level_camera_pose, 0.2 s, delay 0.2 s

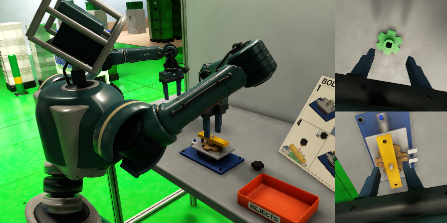R 126 450 910, 0 100 0, 76 0 65, 44. L -4 444 1307, 0 100 0, -80 0 -60, 62. Base. Camera 555, -2 37 93, 100 6 0
R532612478500600500576500565044 L499611577500600500420500440062 B500500500

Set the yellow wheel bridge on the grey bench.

R532617478500600500576500565042
